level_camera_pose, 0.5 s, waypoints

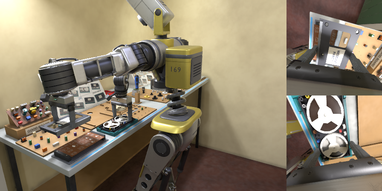R -127 465 1104, 0 100 0, -84 0 55, 96. L -347 372 847, 0 100 0, -84 0 54, 101. Base. Camera 1304, -1 30 95, 100 2 0
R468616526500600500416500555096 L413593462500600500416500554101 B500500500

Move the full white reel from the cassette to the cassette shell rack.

R463606519500600500416500555099 L413593462500600500416500554095
